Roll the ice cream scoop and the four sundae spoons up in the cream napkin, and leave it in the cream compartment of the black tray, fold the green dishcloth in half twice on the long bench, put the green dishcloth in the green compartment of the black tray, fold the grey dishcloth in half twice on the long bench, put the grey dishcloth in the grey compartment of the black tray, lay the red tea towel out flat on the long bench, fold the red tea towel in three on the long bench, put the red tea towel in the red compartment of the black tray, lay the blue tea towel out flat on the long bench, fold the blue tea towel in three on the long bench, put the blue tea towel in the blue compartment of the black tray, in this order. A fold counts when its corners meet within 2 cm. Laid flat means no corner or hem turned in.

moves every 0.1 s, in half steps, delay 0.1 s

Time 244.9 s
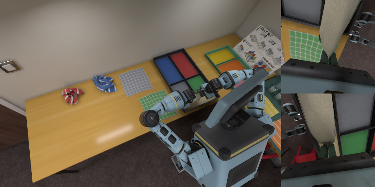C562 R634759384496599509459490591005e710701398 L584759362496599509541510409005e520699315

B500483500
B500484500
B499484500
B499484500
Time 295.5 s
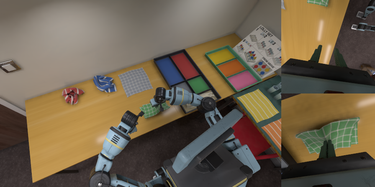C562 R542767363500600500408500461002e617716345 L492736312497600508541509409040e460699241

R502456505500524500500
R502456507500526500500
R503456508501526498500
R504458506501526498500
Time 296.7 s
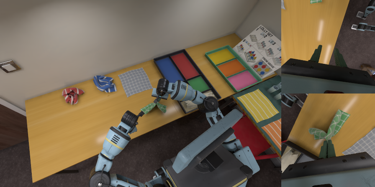C562 R543749368500600500404501527002e615707342 L492736312497600508541509409040e460699241

R498496506500536500500
R498496506502534501500
R500494506502534501500
R500494506500536500500
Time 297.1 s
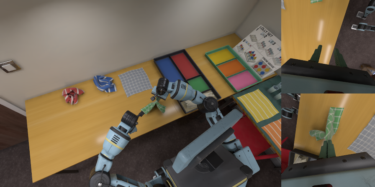C562 R543749369500600500414500552002e614706341 L492736312497600508541509409040e460699241

R500496506500536500500
R500498506500534500500
R500496506500534500500
R500494506500536500500
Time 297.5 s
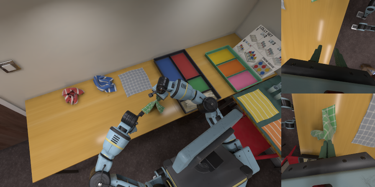C562 R543748371500600500431500573002e613706341 L492736312497600508541509409040e460699241

R500494506500536500500
R499496508500534500500
R500498506500528500500
R501498503500520500500
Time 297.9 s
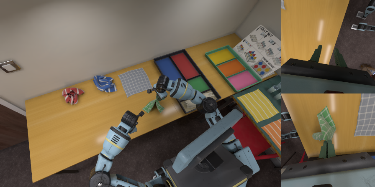C562 R543747372500600500452500588002e611705340 L492736312497600508541509409040e460699241

R500500500500510500500
hold
hold
hold
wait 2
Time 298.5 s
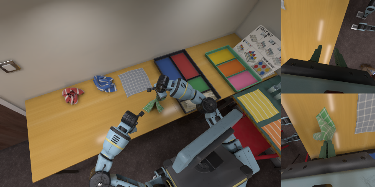C562 R543746372500600500458500591002e611705339 L492736312497600508541509409040e460699241

R500500500500500500497
hold
hold
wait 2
R497488501500494500500 L494500500
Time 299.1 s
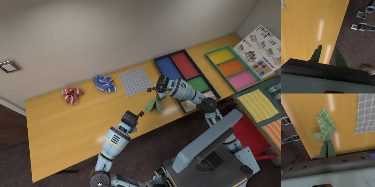C562 R543747372500600500458500591002e611705339 L492736312497600508541509409040e460699241

R494474500500486500500 L486498499
R490460492500478500500 L477498498
R488450487500472500500 L471500497
R484446485502468501500 L469500497
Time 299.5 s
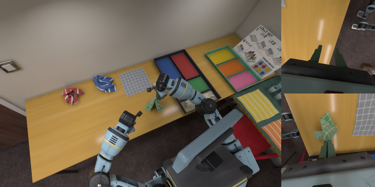C562 R542740371500600500447500585002e609703337 L488735312497600508541509409040e460700240

R484452485500466500500 L471500497
R488464487500466500500 L477500498
R491476490500468500500 L486500499499500502500
R495486496500480500500 L492500499
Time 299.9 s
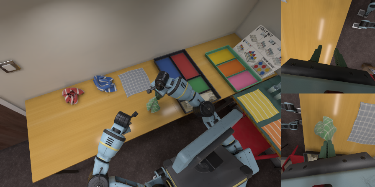C562 R538731368500600500428500569002e602699331 L483735311497600508541509409040e459701238

L494500500
hold
hold
hold
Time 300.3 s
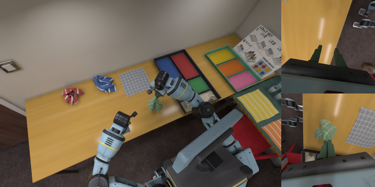C562 R538730368500600500424500565002e601699329 L482735311496600508541509409040e459701237

hold
hold
hold
hold
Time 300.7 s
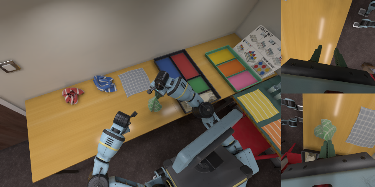C562 R538730368500600500424500565002e601699329 L482735311496600508541509409040e459701237

hold
hold
hold
hold
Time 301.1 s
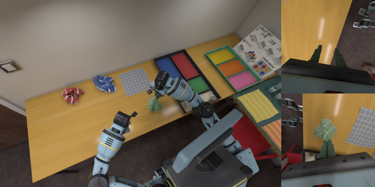C562 R538730368500600500424500565002e601699329 L482735311496600508541509409040e459701237

hold
hold
hold
hold
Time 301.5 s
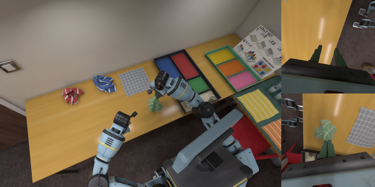C562 R538730368500600500424500565002e601699329 L482735311496600508541509409040e459701237

hold
hold
hold
hold
